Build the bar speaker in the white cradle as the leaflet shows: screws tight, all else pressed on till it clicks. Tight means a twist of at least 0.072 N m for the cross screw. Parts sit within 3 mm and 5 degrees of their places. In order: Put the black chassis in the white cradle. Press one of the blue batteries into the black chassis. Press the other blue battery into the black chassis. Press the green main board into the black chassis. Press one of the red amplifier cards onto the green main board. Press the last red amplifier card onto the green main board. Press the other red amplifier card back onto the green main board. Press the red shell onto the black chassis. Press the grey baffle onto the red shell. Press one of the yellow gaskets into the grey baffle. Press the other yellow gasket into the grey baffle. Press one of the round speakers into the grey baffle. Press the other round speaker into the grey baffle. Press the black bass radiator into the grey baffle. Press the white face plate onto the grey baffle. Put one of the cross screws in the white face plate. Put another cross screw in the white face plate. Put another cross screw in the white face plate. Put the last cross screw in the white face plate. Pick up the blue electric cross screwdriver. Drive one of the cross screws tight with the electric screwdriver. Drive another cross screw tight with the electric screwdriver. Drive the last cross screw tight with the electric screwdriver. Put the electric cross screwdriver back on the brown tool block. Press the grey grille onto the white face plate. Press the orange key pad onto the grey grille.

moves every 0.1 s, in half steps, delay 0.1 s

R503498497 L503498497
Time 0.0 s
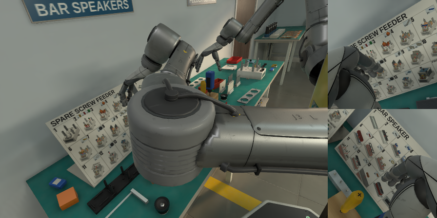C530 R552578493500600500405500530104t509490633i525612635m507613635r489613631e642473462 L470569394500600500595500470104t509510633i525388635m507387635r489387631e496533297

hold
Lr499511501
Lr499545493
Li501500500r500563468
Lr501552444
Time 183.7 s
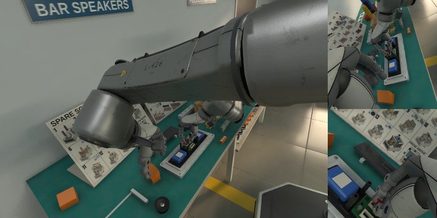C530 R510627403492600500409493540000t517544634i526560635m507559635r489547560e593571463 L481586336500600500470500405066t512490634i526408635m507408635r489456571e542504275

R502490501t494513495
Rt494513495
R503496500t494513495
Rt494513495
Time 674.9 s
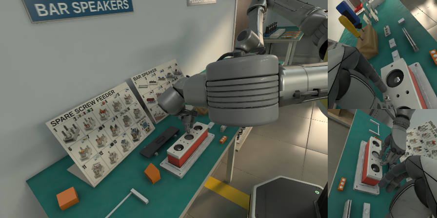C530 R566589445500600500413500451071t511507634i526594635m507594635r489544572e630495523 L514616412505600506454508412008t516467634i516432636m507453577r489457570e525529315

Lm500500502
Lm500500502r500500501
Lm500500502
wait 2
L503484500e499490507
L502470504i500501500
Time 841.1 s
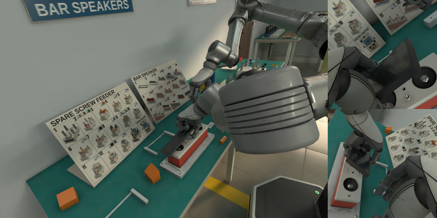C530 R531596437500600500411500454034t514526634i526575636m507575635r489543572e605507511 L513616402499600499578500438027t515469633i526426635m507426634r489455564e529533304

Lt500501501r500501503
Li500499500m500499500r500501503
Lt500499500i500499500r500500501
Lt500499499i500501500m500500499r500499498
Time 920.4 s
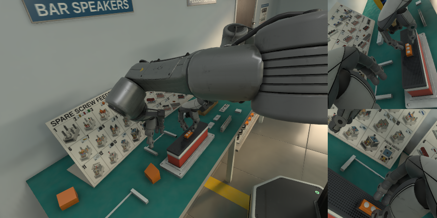C530 R512607402498600501423498564019t516533634i525568636m507568635r489544569e574533462 L479594372501600500475500403065t512489634i526409636m507409635r489457571e535517297

R521462516501488498500t499496500i500504500m500503500 L499486489
R526470525501480498500i500502500e511472545 L499486489
R530478532500476500500t499494500i500505500m500505500e516474557 L498488490
R536482534498474499500t500498500i500501500m500502500e520480562 L496488489
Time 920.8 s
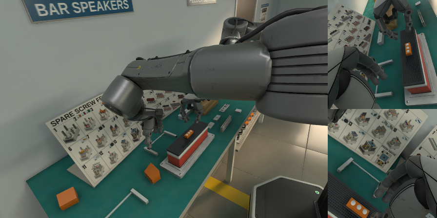C530 R517600407498600501415498553028t515528634i525572636m507572635r489543571e576526471 L478592369500600500475500403065t512489634i526409636m507409635r489457571e536516296

R538482536500474497500t499496500i500504500m499504500e523484565 L498488487
R539482537500474497500t500498500i500502500m499502500e525484562 L499488486
R539484537498474499500t499495500i500505500m500505500e530486563 L499488486
R538484536498474499500t500498500i500501500m500502500 L498488487
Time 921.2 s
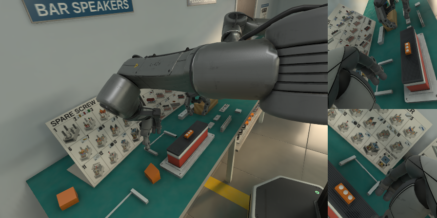C530 R525597414499600501407499536035t514524634i525576636m507576635r489543571e582522486 L477589366501600500475500403065t512489634i526409636m507409635r489457571e537516295

R538482536500474500500t499496500i500504500m500504500 L498488490
R538484536501474498500t500498500i500502500m500501500 L501492493
R538486536500474497500t499495500i500505500m500504500 L501492496
R536484534498476499500t500498500i500501500m500501500 L501494496
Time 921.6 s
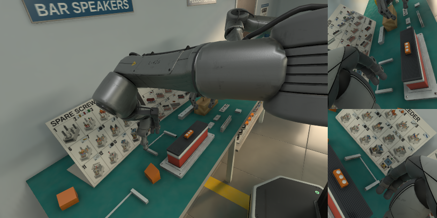C530 R533593423499600501401499514045t514520634i525581636m507580635r489543571e590520499 L477588364501600500475500403065t512489634i526409636m507409635r489457571e537516294

R535486530498478499500t499496500i500504500m500504500
R530488526500480497500t500499500i500501500m500502500e531486538
R526490522500484497500t499496500i500505500m500505500e527486529
R521490518500488500500t500499500i500501500m500501500
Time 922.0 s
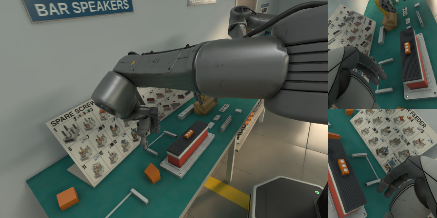C530 R538591428500600501400500501050t513517634i526583636m507583636r489543571e597517508 L476588364501600500475500403065t512489634i526409636m507409635r489457571e537515294

R515494513500490500500t499496500i500504500m500504500 L502498501
R512494511500494500500t499493500i500506500m500506500
Rt499491500i500509500m500509500
Rt499495500
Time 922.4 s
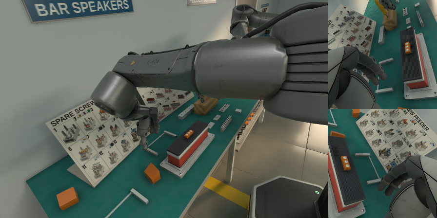C530 R541590430500600501400500496064t512510634i526590636m507590636r489543571e600517511 L476588364501600500475500403065t512489634i526409636m507409635r489457571e537516294

hold
hold
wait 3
R503498503500498500500
hold
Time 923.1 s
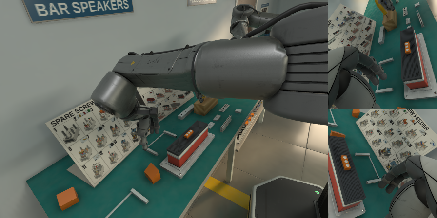C530 R541590430500600501400500496069t512508634i526593636m507594636r489543571e600517511 L476588364501600500475500403065t512489634i526409636m507409635r489457571e537516294

R503498500
R503498500
hold
hold
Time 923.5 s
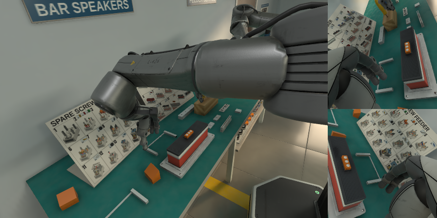C530 R541590430500600501400500496069t512508634i526593636m507594636r489543571e600517511 L476588364501600500475500403065t512489634i526409636m507409635r489457571e537516294

hold
hold
hold
hold
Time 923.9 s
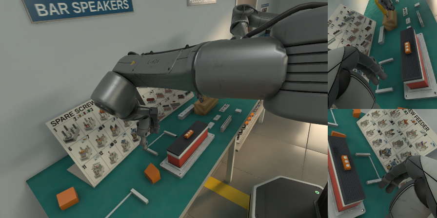C530 R541590430500600501400500496069t512508634i526593636m507594636r489543571e600517511 L476588364501600500475500403065t512489634i526409636m507409635r489457571e537516294

done
